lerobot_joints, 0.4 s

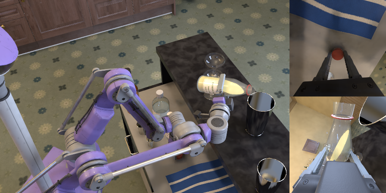R joints -46 52 87 81 54 -18, 419 548 436, -18 98 -11, 31 -5 -95, 67. L joints 41 31 156 5 85 114, 262 441 20, 0 -1 -100, -42 -91 1, 37. Torso joints 304. Camera 623 -348 1357, -37 58 -73, 89 44 -10
{"right_j1.pos": -45.8, "right_j2.pos": 51.8, "right_j3.pos": 86.7, "right_j4.pos": 80.8, "right_j5.pos": 54.0, "right_j6.pos": -18.2, "right_grip.pos": 84, "left_j1.pos": 41.1, "left_j2.pos": 30.8, "left_j3.pos": 156.1, "left_j4.pos": 4.8, "left_j5.pos": 85.2, "left_j6.pos": 113.9, "left_grip.pos": 47, "t1.pos": 303.5}

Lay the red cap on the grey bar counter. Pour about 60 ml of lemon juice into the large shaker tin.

{"right_j1.pos": -45.8, "right_j2.pos": 52.0, "right_j3.pos": 86.6, "right_j4.pos": 81.0, "right_j5.pos": 54.0, "right_j6.pos": -18.1, "right_grip.pos": 72, "left_j1.pos": 41.0, "left_j2.pos": 33.0, "left_j3.pos": 157.6, "left_j4.pos": 4.8, "left_j5.pos": 85.2, "left_j6.pos": 114.0, "left_grip.pos": 0, "t1.pos": 303.6}
